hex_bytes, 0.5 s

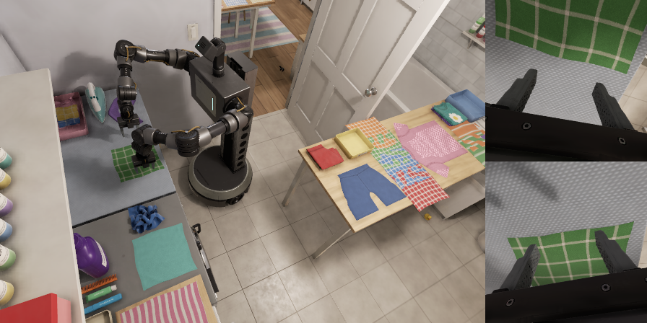R -543 1314 1054, -7 99 -11, 88 12 47, 76. L -413 1314 808, -13 99 0, 88 11 46, 76. Base. Camera 2238, 8 83 56, 100 -9 0

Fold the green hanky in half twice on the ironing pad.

7EF77B7EF7888108014FA8177817EF78C7FC7FD4E4800800800
